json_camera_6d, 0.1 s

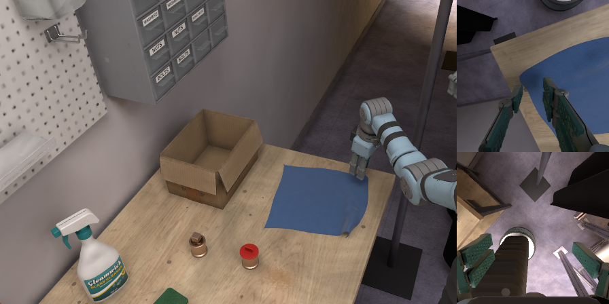R 681 -171 1245, 10 77 63, 95 -27 17, 120. L 380 43 1286, 8 62 78, -68 61 -41, 34. Camera 1855, -10 -77 -64
{"right": {"position": [0.681, -0.171, 1.245], "rotation": [-0.301, -0.584, 0.754, 0.948, -0.266, 0.172], "gripper": 0.120}, "left": {"position": [0.380, 0.043, 1.286], "rotation": [0.728, 0.499, -0.470, -0.681, 0.605, -0.413], "gripper": 0.034}}

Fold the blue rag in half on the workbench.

{"right": {"position": [0.681, -0.170, 1.245], "rotation": [-0.300, -0.584, 0.754, 0.948, -0.267, 0.171], "gripper": 0.120}, "left": {"position": [0.379, 0.047, 1.276], "rotation": [0.603, 0.570, -0.557, -0.792, 0.510, -0.336], "gripper": 0.034}}
